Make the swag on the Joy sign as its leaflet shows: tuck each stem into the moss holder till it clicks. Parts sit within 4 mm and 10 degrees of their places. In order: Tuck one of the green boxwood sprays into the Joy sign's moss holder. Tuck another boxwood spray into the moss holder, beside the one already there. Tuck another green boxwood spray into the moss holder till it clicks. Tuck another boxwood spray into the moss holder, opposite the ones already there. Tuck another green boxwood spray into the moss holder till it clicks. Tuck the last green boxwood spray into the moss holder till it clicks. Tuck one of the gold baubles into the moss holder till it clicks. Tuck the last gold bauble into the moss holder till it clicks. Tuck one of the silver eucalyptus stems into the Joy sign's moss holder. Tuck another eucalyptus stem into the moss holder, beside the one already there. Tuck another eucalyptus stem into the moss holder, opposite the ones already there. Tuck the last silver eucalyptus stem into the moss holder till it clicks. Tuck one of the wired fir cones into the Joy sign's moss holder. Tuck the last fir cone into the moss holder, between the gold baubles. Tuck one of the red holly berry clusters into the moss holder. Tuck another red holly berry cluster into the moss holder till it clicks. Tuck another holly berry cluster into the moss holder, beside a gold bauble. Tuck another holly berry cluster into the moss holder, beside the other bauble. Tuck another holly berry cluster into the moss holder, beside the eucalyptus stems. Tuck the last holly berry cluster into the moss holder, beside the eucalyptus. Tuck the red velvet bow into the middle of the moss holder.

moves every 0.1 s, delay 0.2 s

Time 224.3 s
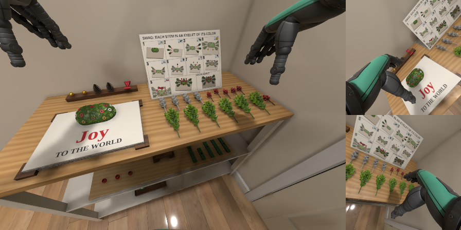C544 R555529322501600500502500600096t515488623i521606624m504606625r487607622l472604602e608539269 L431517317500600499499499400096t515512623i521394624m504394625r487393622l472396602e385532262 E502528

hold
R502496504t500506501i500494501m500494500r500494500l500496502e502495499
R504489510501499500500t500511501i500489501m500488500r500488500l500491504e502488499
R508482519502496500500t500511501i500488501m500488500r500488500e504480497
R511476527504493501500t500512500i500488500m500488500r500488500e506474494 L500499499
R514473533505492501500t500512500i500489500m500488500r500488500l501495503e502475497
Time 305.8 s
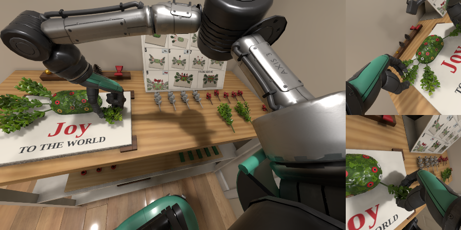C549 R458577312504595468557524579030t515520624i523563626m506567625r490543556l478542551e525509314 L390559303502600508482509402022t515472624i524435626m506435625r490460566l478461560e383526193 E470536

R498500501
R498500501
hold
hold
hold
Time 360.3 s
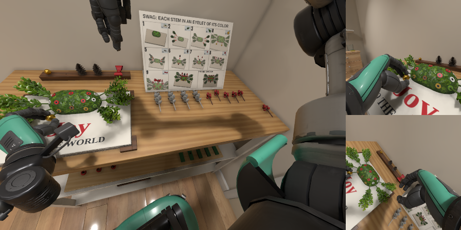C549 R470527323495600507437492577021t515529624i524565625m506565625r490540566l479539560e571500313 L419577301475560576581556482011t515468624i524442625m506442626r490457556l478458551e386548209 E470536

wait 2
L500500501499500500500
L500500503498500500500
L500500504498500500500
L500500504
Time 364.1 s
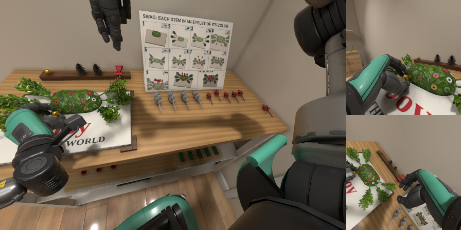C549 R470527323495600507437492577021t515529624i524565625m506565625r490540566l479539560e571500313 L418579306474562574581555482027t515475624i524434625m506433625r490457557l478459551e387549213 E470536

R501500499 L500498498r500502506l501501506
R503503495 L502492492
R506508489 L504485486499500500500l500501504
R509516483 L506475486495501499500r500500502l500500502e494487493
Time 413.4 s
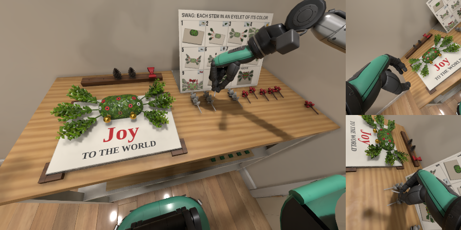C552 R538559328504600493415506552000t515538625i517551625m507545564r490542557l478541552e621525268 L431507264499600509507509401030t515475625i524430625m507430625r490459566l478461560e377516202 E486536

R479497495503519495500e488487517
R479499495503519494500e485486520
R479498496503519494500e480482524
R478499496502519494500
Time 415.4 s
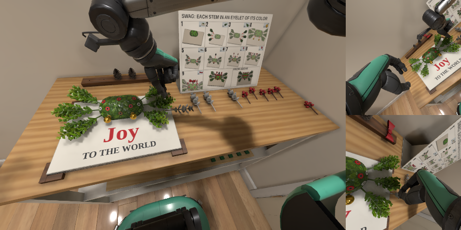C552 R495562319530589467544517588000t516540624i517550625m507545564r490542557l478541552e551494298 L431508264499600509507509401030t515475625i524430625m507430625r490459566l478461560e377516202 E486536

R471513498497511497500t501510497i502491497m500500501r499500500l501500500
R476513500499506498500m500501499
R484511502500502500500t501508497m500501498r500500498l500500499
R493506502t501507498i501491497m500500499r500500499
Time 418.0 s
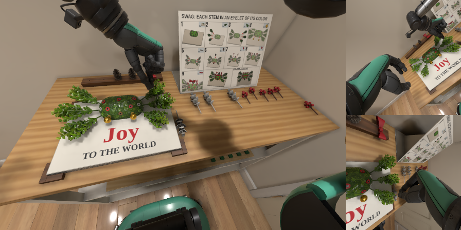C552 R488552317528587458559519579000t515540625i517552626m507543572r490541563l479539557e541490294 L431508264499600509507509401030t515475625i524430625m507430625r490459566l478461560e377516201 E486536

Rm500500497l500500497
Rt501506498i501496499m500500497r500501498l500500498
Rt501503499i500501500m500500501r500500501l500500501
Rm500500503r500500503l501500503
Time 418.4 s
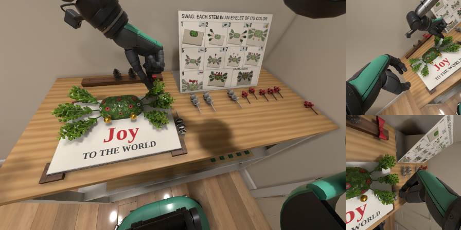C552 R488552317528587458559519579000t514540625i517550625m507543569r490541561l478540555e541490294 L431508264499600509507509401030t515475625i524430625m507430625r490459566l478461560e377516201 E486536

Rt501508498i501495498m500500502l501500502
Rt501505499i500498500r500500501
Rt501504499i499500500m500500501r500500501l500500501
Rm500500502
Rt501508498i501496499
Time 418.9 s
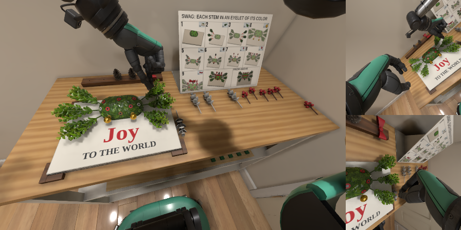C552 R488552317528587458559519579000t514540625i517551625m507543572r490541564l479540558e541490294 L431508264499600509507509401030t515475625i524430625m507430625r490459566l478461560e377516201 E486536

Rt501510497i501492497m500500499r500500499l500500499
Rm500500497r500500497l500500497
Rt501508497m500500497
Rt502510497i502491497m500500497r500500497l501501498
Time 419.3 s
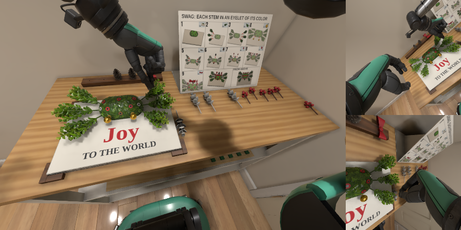C552 R488552317528587458559519579000t514542625i517552626m507543572r490541563l478539557e541490294 L431508264499600509507509401030t515475625i524430625m507430625r490459566l478461560e377516201 E486536

Rm500500497l501500498
R506503500500503501500t502506498i501494498m500500499r500500499l501500499
R514506501500507503500t501498499i499502499m500500503r500500502l500500502
R518509501500511506500t500492500i498508500m499500506r500500505l500500503
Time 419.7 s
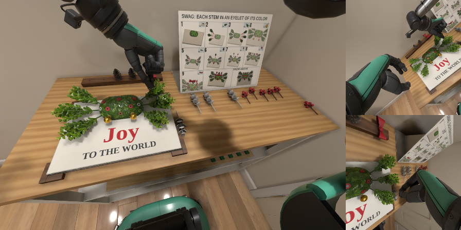C552 R488552317527587458560519578000t514542625i517552626m507543568r490541561l479540555e542490295 L431508264499600509507509401030t515475625i524430625m507430625r490459566l478461560e377516201 E486536

R518509500500515508500t501492500i499508500l500500503
R518510500501517509500m500500502r500500502
R518510500501517509500r500500501l500500502
R518510499502517508500
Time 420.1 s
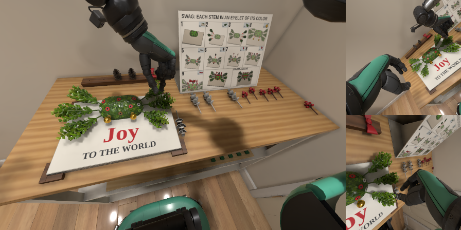C552 R495556317509589455572526565002t515534625i516559626m506543574r490541565l479540558e553491297 L431508264499600509507509401030t515475625i524430625m507430625r490459566l478461560e377516201 E486536

R518509499502517508500t500499500
R518509499503517508500l500499500e530500496
R518510499503517508500
R517510498503517508500
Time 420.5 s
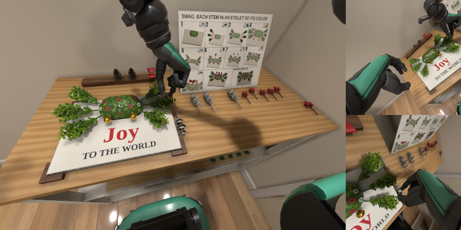C552 R502561317485590460583534544004t515533625i516560626m506543574r490540566l478539559e566492297 L431508264499600509507509401030t515475625i524430625m507430625r490459566l478461560e377516201 E486536

R517510498503517507500
R517510498504517507500
R517511498505517507500
R516512498505517507500
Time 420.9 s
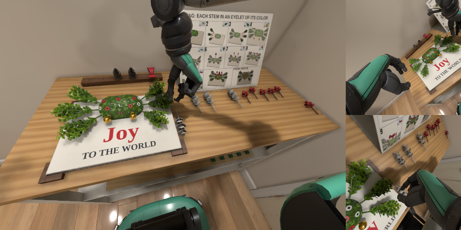C552 R509565317466589471587542525004t515533625i516560626m506543574r490540566l478539559e579494294 L431508264499600509507509401030t515475625i524430625m507430625r490459566l478461560e377516201 E486536

R516512498505517506500
R516515497505515505500e524506490
R515519497505512504500e520506491
R508519497503507503500e509506497
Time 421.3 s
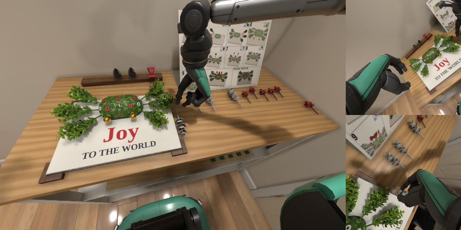C552 R514570317454588486588547510004t515533625i516560626m506543574r490540566l478539559e590497290 L431508264499600509507509401030t515475625i524430625m507430625r490459566l478461560e377516201 E486536

R500516498501503501500
R497510499
hold
hold
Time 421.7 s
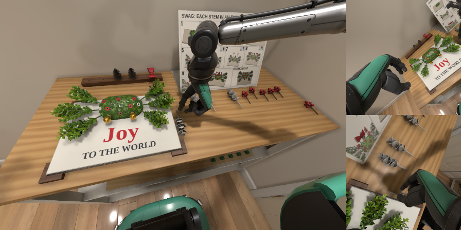C552 R515577316451587491587549505004t515533625i516560626m506543574r490540566l478539559e592499290 L431508264499600509507509401030t515475625i524430625m507430625r490459566l478461560e377516201 E486536

R500499500
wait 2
R496506499
R492512498501499500500
R491513498
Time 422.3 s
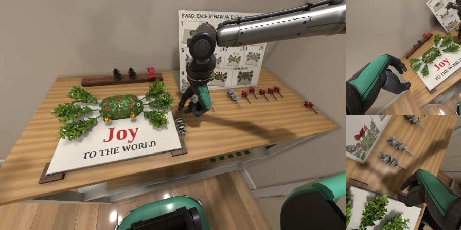C552 R515578316451587491587549505004t515533625i516560626m506543574r490540566l478539559e591499291 L431508264499600509507509401030t515475625i524430625m507430625r490459566l478461560e377516201 E486536

R493511499501499500500
R495507500
R497505499
hold
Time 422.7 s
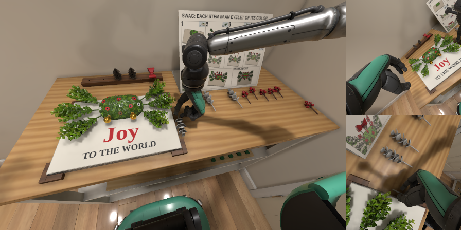C552 R512582316451587492587549507004t515533625i516560626m506543574r490540566l478539559e588500293 L431508264499600509507509401030t515475625i524430625m507430625r490459566l478461560e377516201 E486536

hold
hold
Rt500506500i501494500
hold
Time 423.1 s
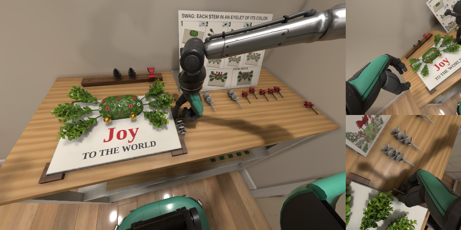C552 R511583315451587492587549507004t515533625i516560626m506543574r490540566l478539559e588500294 L431508264499600509507509401030t515475625i524430625m507430625r490459566l478461560e377516201 E486536

Rt500506500i501494500
Rt500507499i500494499
Ri500496499
R500500500t500503499r500500499
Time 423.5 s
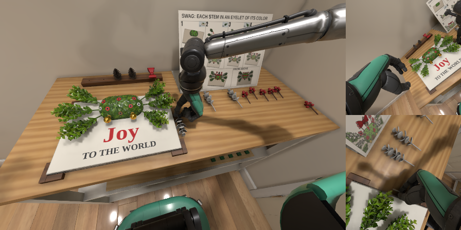C552 R511583315451587492587549507000t515538625i516554626m506543574r490540566l478539559e588500294 L431508264499600509507509401030t515475625i524430625m507430625r490459566l478461560e377516201 E486536

Rt500502499m500500498l501501499
Rr500500498
Rl500501499
Rt501505498i501496498m500500498r500500498l500500498
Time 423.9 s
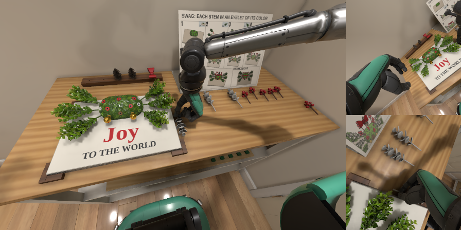C552 R511583315451587492587549507000t515538625i516554626m506543572r490540565l479539558e588500294 L431508264499600509507509401030t515475625i524430625m507430625r490459566l478461560e377516201 E486536

Rt501506498i501495498m500500497r500500498l500500498
R501498500t501506498i501494498r500500497l500500498
R501496500m500500498l500501498
R502492500m500501498r500501498
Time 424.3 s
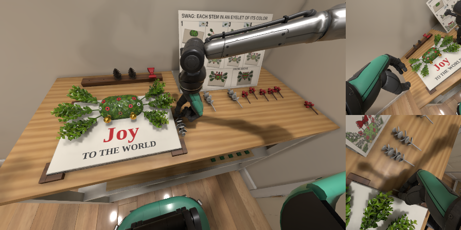C552 R511583315451587492587549507000t515539624i516554625m507543570r490540562l479540556e588500294 L431508264499600509507509401030t515475625i524430625m507430625r490459566l478461560e377516201 E486536

R503487500
R504484500
R505481501
R505482501e506494493
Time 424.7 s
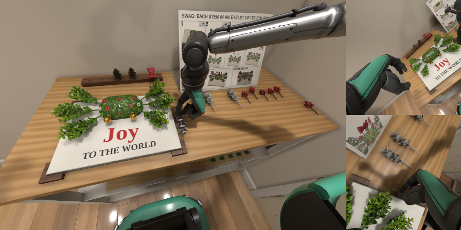C552 R512579316451587492587549507000t515539624i516553626m506544568r490541560l478541555e590499292 L431508264499600509507509401030t515475625i524430625m507430625r490459566l478461560e377516201 E486536

R504485501e504494494
R502490500
R501495500
hold
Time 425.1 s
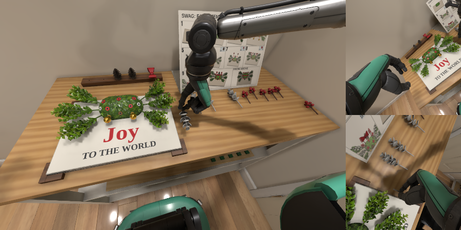C552 R514572316451587492587549507000t515539624i516553626m506544568r490541560l478541555e592497290 L431508264499600509507509401030t515475625i524430625m507430625r490459566l478461560e377516201 E486536

hold
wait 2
R499491501499496500500
R498482502497491499500
R497480504496487498500
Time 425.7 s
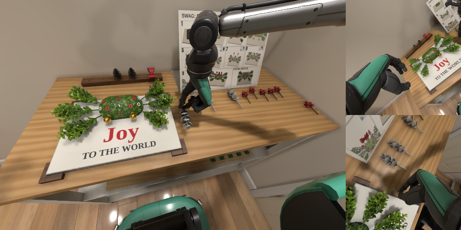C552 R514572316452587491587549507000t515539624i516553626m506544568r490541560l478541555e592497289 L431508264499600509507509401030t515475625i524430625m507430625r490459566l478461560e377516201 E486536

R496484504495483497500
R494487504495481496500
R492488505495481495500
R491490506495481495500e478493507
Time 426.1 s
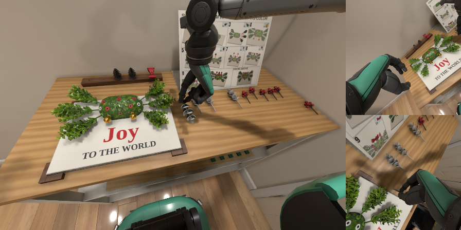C552 R513564317459588474585547525000t515539624i516553626m506544568r490541560l478541555e588495291 L431508264499600509507509401030t515475625i524430625m507430625r490459566l478461560e377516201 E486536

R489492506495481495500
R487494507496482494500
R486495507497482494500
R486496507497481494500
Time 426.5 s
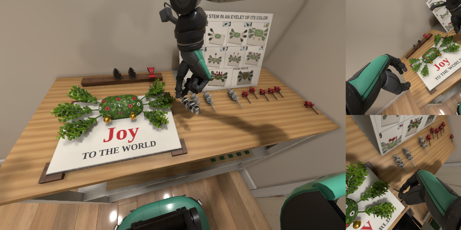C552 R510560319473588460580544542000t515539624i516553626m506544568r490541560l478541555e578493294 L431508264499600509507509401030t515475625i524430625m507430625r490459566l478461560e377516201 E486536

R486497507497481494500
R486498507497482494500
R486499507498482494500
R486499506498481494500e473499503
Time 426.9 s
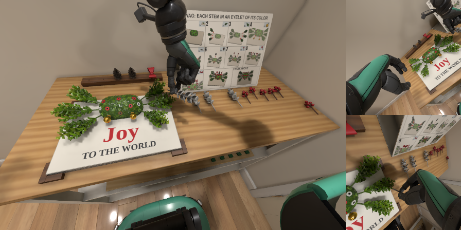C552 R504559322493587451570539560000t515539624i516553626m506544568r490541560l478541555e567494298 L431508264499600509507509401030t515475625i524430625m507430625r490459566l478461560e377516201 E486536

R486499506499481493500e473498501
R486499506499482493500e474500501
R485500506500482493500e475502501
R485501506500481494500e477500499
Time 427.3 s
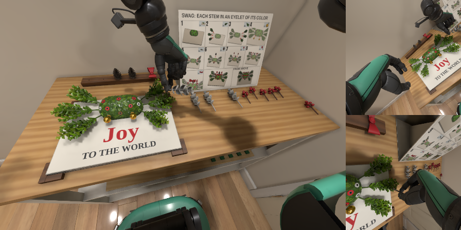C552 R499558324516585449555535576000t515539624i516553626m506544568r490541560l478541555e555494298 L431508264499600509507509401030t515475625i524430625m507430625r490459566l478461560e377516202 E486536

R486501505500481493500e478500498
R486501505501481493500
R486501504501481493500
R486501505501481493500
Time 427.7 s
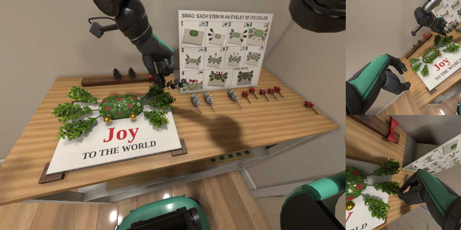C552 R494559327537582456535532588000t515539624i516553626m506544568r490541560l478541555e546494298 L431508264499600509507509401030t515475625i524430625m507430625r490459566l478461560e377516201 E486536

R487502505502482493500
R487503504502482494500
R487504504503481494500
R488506503503481494500
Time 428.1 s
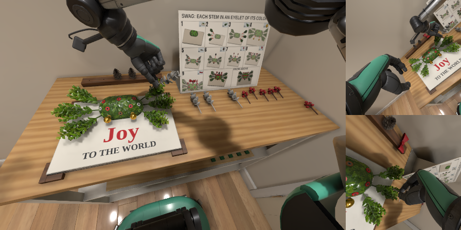C552 R488560330557577472510527596000t515539624i516553626m506544568r490541560l478541555e539495297 L431508264499600509507509401030t515475625i524430625m507430625r490459566l478461560e377516201 E486536

R489509502503482494500e489499496
R488515500503484494500
R488519498503486495500e490510502
R488518495502492498500e493516506
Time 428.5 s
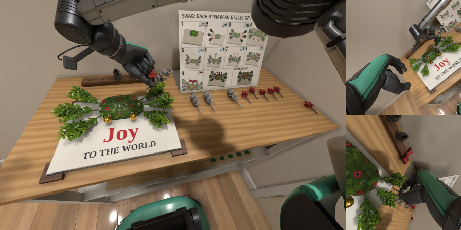C552 R484564332569572491488523596000t515539624i516553626m506544568r490541560l478541555e533496295 L431508264499600509507509401030t515475625i524430625m507430625r490459566l478461560e377516201 E486536

R490513495501497500500e495516506
R494508497e498511504
hold
hold
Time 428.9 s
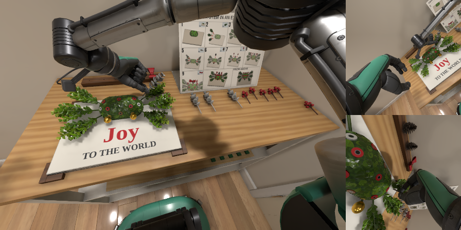C552 R479570330570571498480522596000t515539624i516553626m506544568r490541560l478541555e531502298 L431508264499600509507509401030t515475625i524430625m507430625r490459566l478461560e377516201 E486536

hold
hold
hold
R498499498498499501500
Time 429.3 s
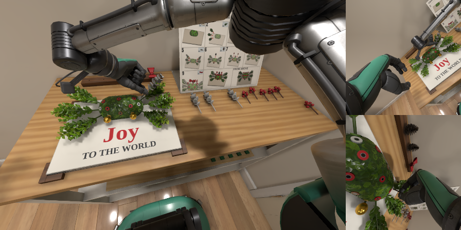C552 R479570330570571498481522596000t515539624i516553626m506544568r490541560l478541555e531502298 L431508264499600509507509401030t515475625i524430625m507430625r490459566l478461560e377516201 E486536

R496499497497497502500
R497499498497498501500
hold
R500500500
hold
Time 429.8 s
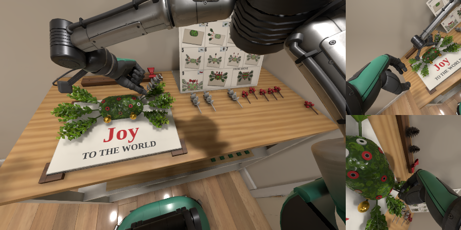C552 R478569330569572497478525594000t515539624i516553626m506544568r490541560l478541555e531502298 L431508264499600509507509401030t515475625i524430625m507430625r490459566l478461560e377516201 E486536

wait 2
R500500499
R499501499500500501500
R498502499
R497502499e499507503
